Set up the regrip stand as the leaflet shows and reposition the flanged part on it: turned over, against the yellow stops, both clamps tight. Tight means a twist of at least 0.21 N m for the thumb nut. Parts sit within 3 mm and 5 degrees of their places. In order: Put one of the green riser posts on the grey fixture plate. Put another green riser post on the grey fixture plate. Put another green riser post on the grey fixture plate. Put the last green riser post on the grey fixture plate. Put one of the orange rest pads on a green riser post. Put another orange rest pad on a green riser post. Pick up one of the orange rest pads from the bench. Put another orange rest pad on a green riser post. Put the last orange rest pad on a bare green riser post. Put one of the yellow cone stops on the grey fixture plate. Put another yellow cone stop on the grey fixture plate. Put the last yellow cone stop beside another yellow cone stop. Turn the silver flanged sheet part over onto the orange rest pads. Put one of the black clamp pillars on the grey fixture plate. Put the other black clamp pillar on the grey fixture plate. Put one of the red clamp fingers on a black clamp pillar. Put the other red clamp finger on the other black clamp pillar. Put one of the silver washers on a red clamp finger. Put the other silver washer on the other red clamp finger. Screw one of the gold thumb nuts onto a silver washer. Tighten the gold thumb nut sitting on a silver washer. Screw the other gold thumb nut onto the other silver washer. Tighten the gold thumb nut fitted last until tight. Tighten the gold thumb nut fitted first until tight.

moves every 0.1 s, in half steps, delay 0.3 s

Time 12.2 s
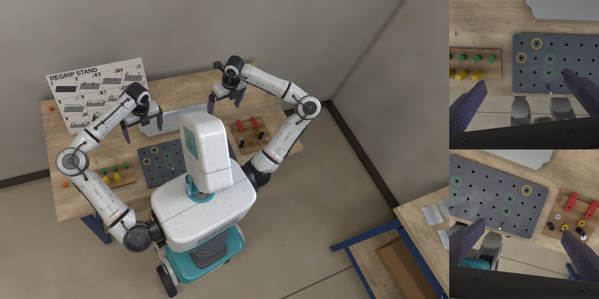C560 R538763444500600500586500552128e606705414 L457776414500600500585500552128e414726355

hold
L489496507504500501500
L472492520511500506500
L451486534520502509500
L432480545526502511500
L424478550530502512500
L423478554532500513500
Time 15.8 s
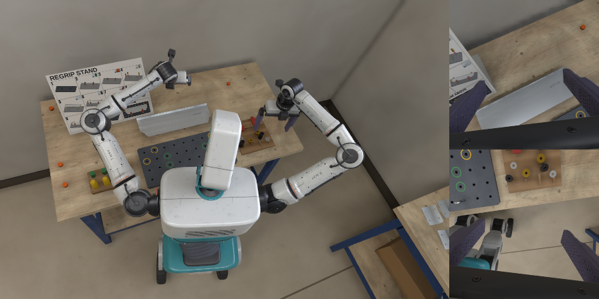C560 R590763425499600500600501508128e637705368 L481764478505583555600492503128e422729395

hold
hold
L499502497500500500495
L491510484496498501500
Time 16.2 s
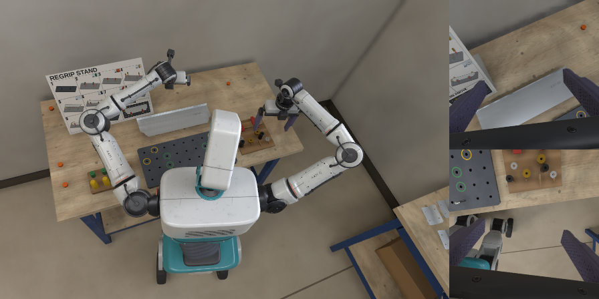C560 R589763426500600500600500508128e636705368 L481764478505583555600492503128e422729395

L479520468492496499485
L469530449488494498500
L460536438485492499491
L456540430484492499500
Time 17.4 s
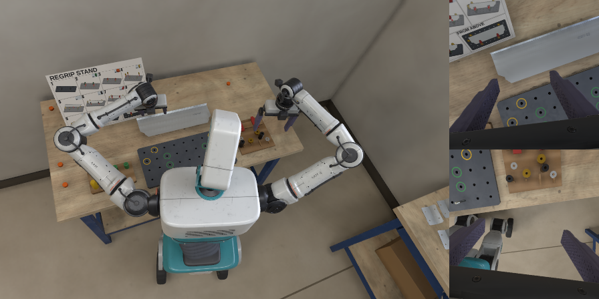C560 R589763426500600500600500508128e637705368 L461783446501594533598493518076e403736381

L456540430482492498490
L456540430484492499500
L456538430483492501491
L456540430481492500500
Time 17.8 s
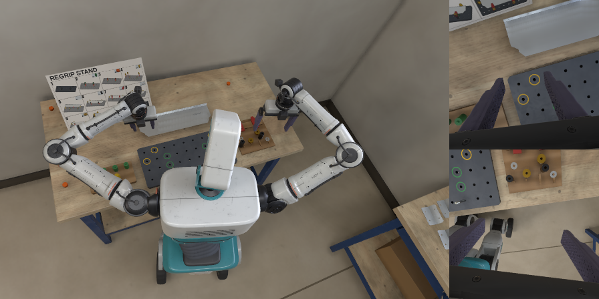C560 R589763426499600500600501508128e637705368 L451792430500598521597494524057e396742371

L455540432484492499492
L459538435485492499500
L464532444485492499497
L474522458487494500500
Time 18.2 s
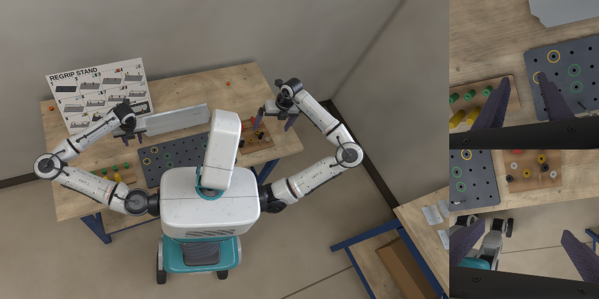C560 R589763426499600500600501508128e637705368 L442801415500600509595497531039e390747359

L482516473
L490508486496498501500
hold
hold
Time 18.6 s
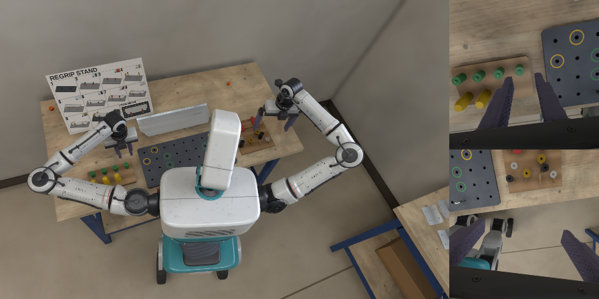C560 R589763426500600500600500508128e637705368 L435807404500600500594500535036e387751348

hold
L500510500
L498522499
L496534499
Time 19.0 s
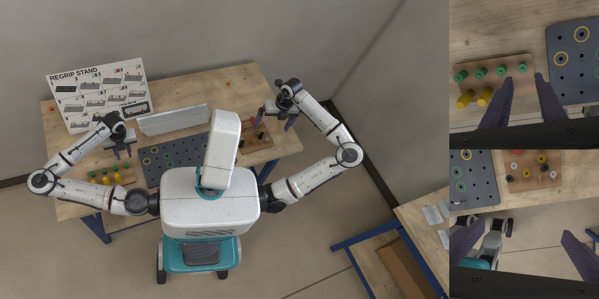C560 R589763426500600500600500508128e637705368 L434807403500600499593500536036e386752347

L496542499
L498546499502500501500
L497546501
L498546499
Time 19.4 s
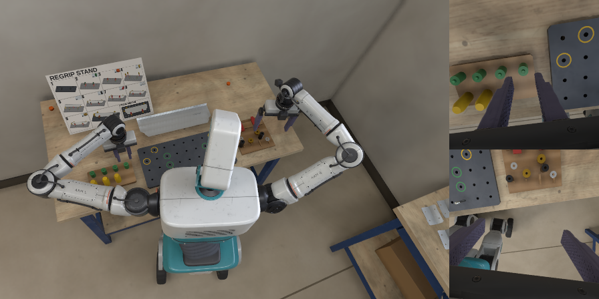C560 R589763426500600500600500508128e637705368 L433813403500600499593500536036e386753346

L498548499
L498544499
L498538499
L500528500
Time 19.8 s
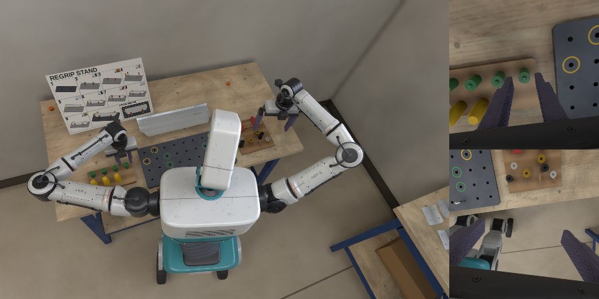C560 R589763426500600500600500508128e637705368 L433822403500600500593500536036e386755345

L500518500
L500510500
hold
L500500500
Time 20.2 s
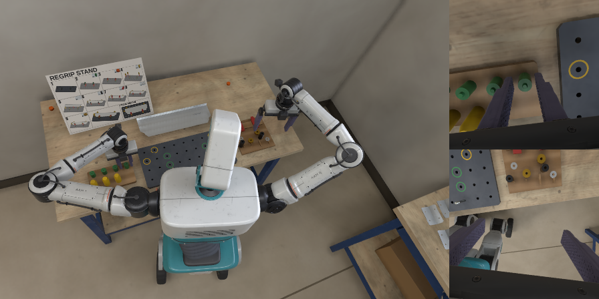C560 R589763426500600500600500508128e637705368 L433831403500600500593500536036e386757345

hold
L500498500500500500464
hold
L500500500
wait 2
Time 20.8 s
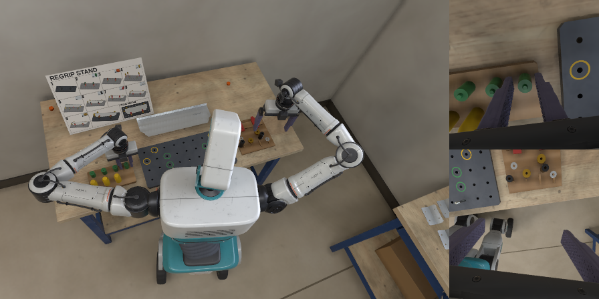C560 R589763426500600500600500508128e637705368 L433832403500600500593500536036e386757345

hold
hold
hold
L500480500
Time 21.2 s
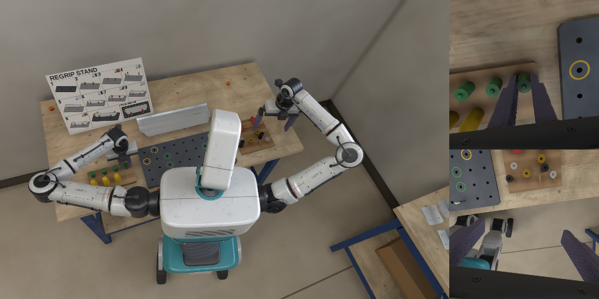C560 R589763426500600500600500508128e637705368 L433831403500600500593500536020e386757345

L500456500
Re500502500 L502434501e501482504
L509424505
L525436513
L544460521
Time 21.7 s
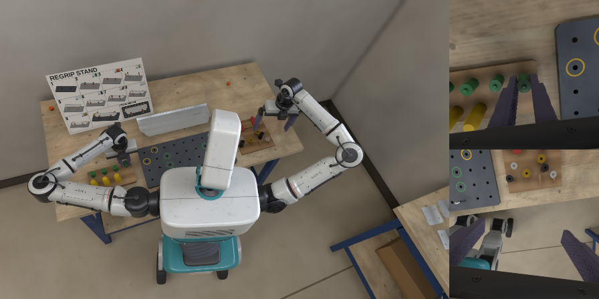C560 R589763426500600500600500508128e637705368 L433825403500600500593500536020e386756345

L564482528
L581494534
L588500534
L588500534e543478591
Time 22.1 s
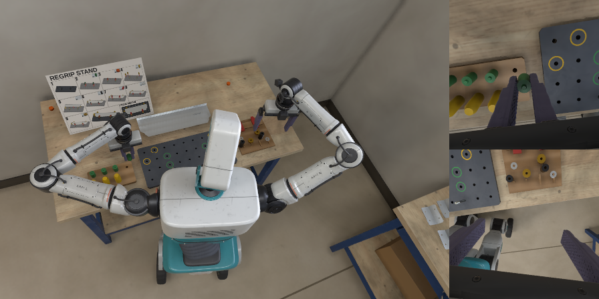C560 R589763426500600500600500508128e637705368 L438814405500600500593500536020e387752351

L586500533
L585500535
L585500535
L587498538
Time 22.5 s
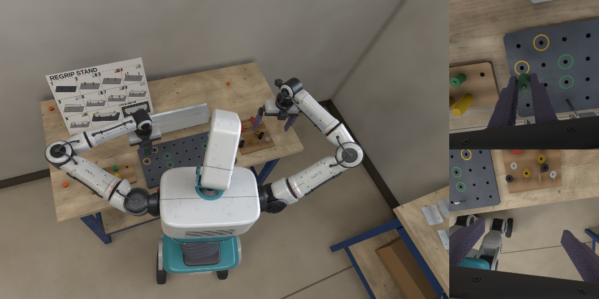C560 R589763426500600500600500508128e637705368 L459813414499600499593501536020e395748371

L585498535e568486567
L586500533
L586500533
L586502533
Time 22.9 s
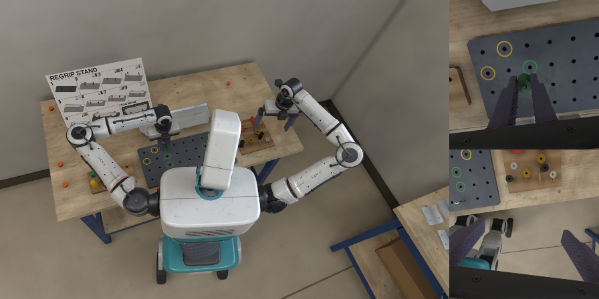C560 R589763426500600500600500508128e637705368 L478813421499600499593501536020e408745389

L586502533
L588502534e582496538
L587504536
L583502536
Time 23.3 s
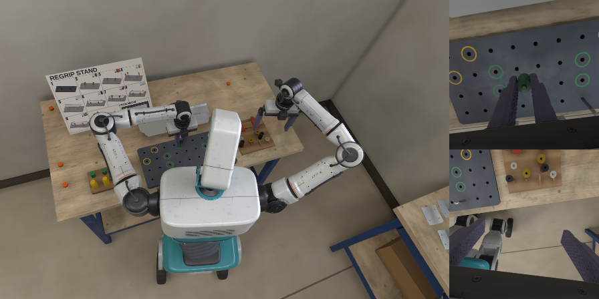C560 R589763426500600500600500508128e637705368 L496813428499600499593501536020e424744401

L580502533
L575508529
L554526522
L530542512501498498500e529518508
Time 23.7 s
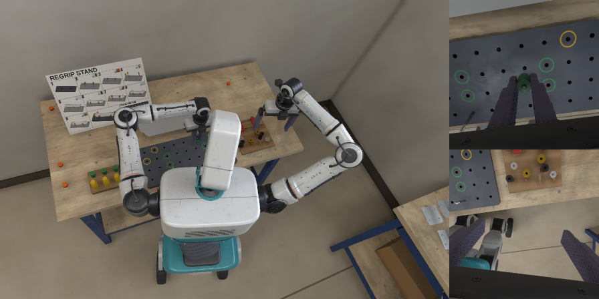C560 R589763426500600500600500508128e636705368 L515814436499600499593501536020e443744409

L509544505
L499536502
L498522499
hold
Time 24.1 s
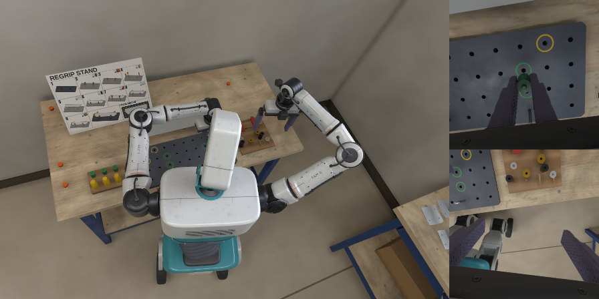C560 R589763426500600500600500508128e637705368 L525820439500600499593501537020e456747412

hold
hold
hold
L500502500
L498506499
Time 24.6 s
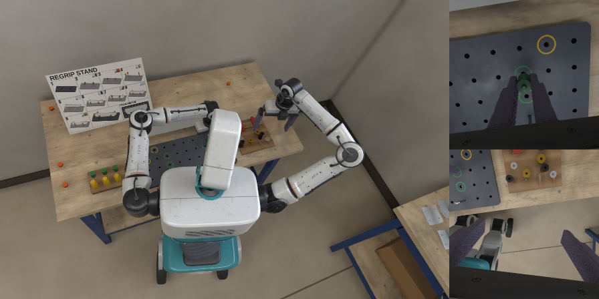C560 R589763426500600500600500508128e637705368 L525824439500600499593500537020e456750412

L498510499
L498512499502502501500
L497512501
L497512501
L499512502
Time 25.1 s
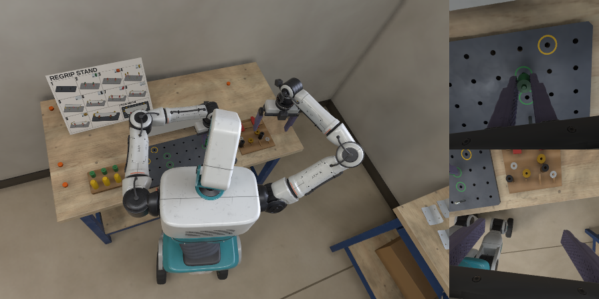C560 R589763426500600500600500508128e637705368 L525826439500600500593500537020e456750412

L500512500
L500510500
L500516500
L500500500
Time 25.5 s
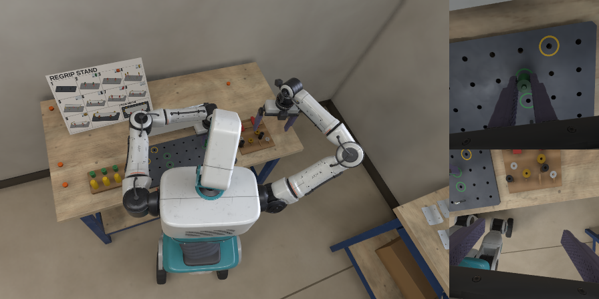C560 R589763426500600500600500508128e637705368 L525828439500600500593500536020e455751412

hold
hold
hold
hold
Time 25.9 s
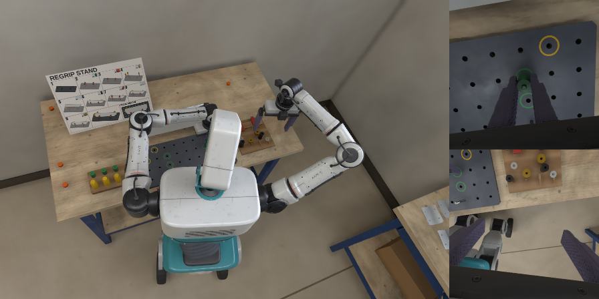C560 R589763426500600500600500508128e637705368 L525828439500600500593500536020e455752412

hold
hold
L500502500
L500506500
hold
L500508500
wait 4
L501508498
L499506497
L498506499
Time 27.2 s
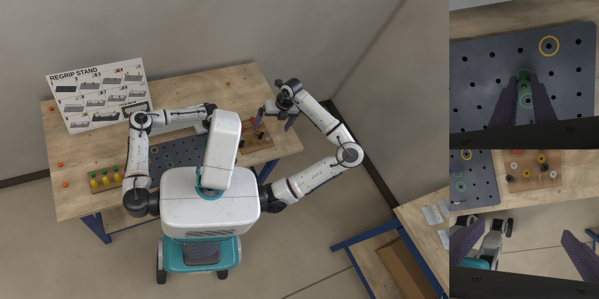C560 R589763425500600500600500508128e637705368 L525828439500600500593500536020e455752412

L497508501
hold
hold
L499506502
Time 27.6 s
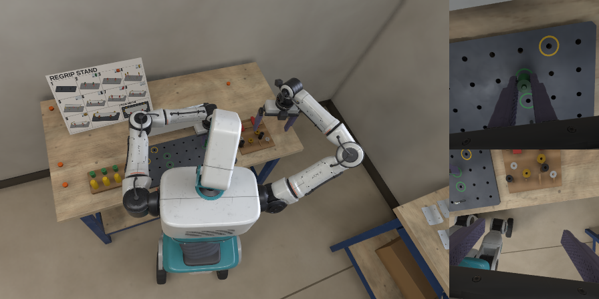C560 R589763426500600500600500508128e637705368 L525828439500600500593500536020e455752412

L501508504
L501508503
L503506499
L501508498500500500500
L503508497
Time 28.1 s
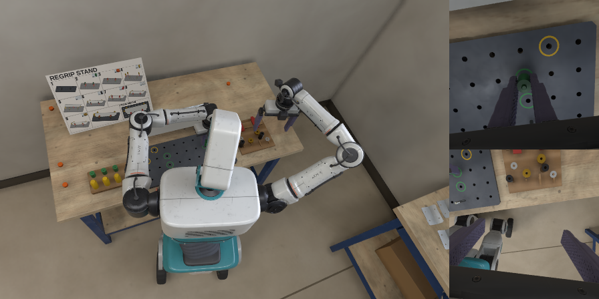C560 R589763425500600500600500508128e637705368 L525828440500600500593500536020e456752412

L502506494
L503508492
L498506493
L500502500
